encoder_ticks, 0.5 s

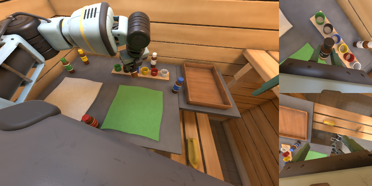R joints 149 58 -89 122 115 -102 -58, 400 -255 1022, 0 0 -100, -82 -57 0, 110. L joints 128 34 -90 105 73 -102 118, 555 192 909, 29 29 -91, 75 -66 3, 33. Torso joints 328. Base. Head 20 54. Camera 208 25 1218, 55 20 -81, 34 -94 0
3744,2707,1040,3434,3356,884,1389,110,3504,2435,1020,3247,2882,889,3391,33,328,0,0,2048,2276,2668

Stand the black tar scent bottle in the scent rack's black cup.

3744,2707,1040,3434,3356,884,1389,110,3519,2483,976,3335,2738,928,3317,0,328,0,0,2048,2275,2668
